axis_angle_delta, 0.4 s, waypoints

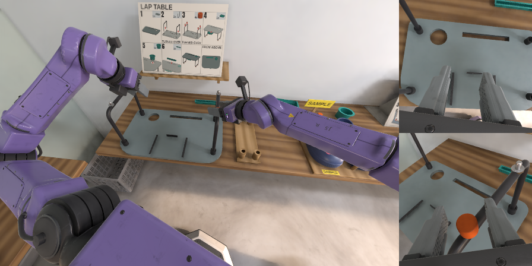R 543 176 254, 36 79 -49, 91 -41 0, 50. L 420 433 322, 55 14 -82, 25 -97 0, 40. Base. Head 27 49. Camera 119 36 616, 58 30 -76, 46 -89 0

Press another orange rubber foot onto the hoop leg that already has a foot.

right position: -0.3 -5.5 4.4; rotation: -0.23 0.17 -0.96 11.9
left position: 0.0 0.0 0.0; rotation: -0.09 -0.28 0.96 0.5
base: 0.0 0.0 0.0
